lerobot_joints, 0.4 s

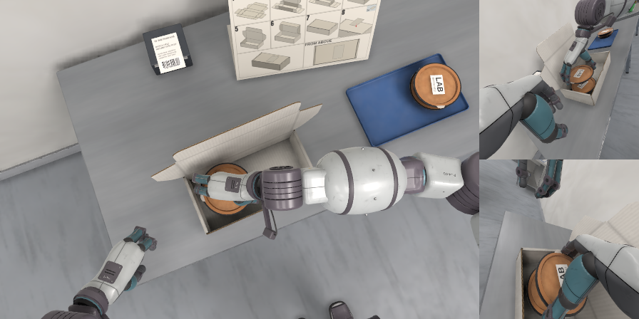R joints 100 19 -78 96 58 -61 22, 729 186 106, 3 2 -100, 58 81 3, 119, tips 21 -18 149, 31 136 150, 6 134 152. L joints 88 83 -60 108 104 -53 -19, 654 424 193, 0 -11 -99, -78 62 -7, 37, tips 21 -29 153, 30 -87 155, 6 -87 154. Torso joints 422. Base. Camera 636 189 1079, 17 -7 -98, -39 -92 0
{"right_j1.pos": 99.8, "right_j2.pos": 19.3, "right_j3.pos": -78.0, "right_j4.pos": 95.9, "right_j5.pos": 58.4, "right_j6.pos": -60.9, "right_j7.pos": 22.2, "right_grip.pos": 100, "right_thumb_x.pos": 21.4, "right_thumb_y.pos": -18.3, "right_thumb_z.pos": 148.7, "right_index_x.pos": 30.6, "right_index_y.pos": 136.1, "right_index_z.pos": 150.2, "right_middle_x.pos": 5.8, "right_middle_y.pos": 133.8, "right_middle_z.pos": 152.1, "left_j1.pos": 88.4, "left_j2.pos": 83.4, "left_j3.pos": -59.7, "left_j4.pos": 108.3, "left_j5.pos": 103.8, "left_j6.pos": -53.1, "left_j7.pos": -18.8, "left_grip.pos": 31, "left_thumb_x.pos": 21.0, "left_thumb_y.pos": -29.4, "left_thumb_z.pos": 153.1, "left_index_x.pos": 30.0, "left_index_y.pos": -86.5, "left_index_z.pos": 154.5, "left_middle_x.pos": 5.5, "left_middle_y.pos": -87.4, "left_middle_z.pos": 154.1, "t1.pos": 421.7, "forward.pos": 0.0, "left.pos": 0.0, "turn_left.pos": 0.0}

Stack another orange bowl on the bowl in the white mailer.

{"right_j1.pos": 99.8, "right_j2.pos": 19.3, "right_j3.pos": -77.9, "right_j4.pos": 95.7, "right_j5.pos": 58.5, "right_j6.pos": -60.9, "right_j7.pos": 21.9, "right_grip.pos": 99, "right_thumb_x.pos": 19.9, "right_thumb_y.pos": -12.0, "right_thumb_z.pos": 150.0, "right_index_x.pos": 29.6, "right_index_y.pos": 124.8, "right_index_z.pos": 153.9, "right_middle_x.pos": 6.1, "right_middle_y.pos": 128.6, "right_middle_z.pos": 152.9, "left_j1.pos": 88.4, "left_j2.pos": 83.4, "left_j3.pos": -59.7, "left_j4.pos": 108.3, "left_j5.pos": 103.8, "left_j6.pos": -53.1, "left_j7.pos": -18.8, "left_grip.pos": 31, "left_thumb_x.pos": 21.2, "left_thumb_y.pos": -29.6, "left_thumb_z.pos": 153.1, "left_index_x.pos": 30.0, "left_index_y.pos": -86.5, "left_index_z.pos": 154.5, "left_middle_x.pos": 5.5, "left_middle_y.pos": -87.4, "left_middle_z.pos": 154.0, "t1.pos": 421.8, "forward.pos": 0.0, "left.pos": 0.2, "turn_left.pos": 0.0}
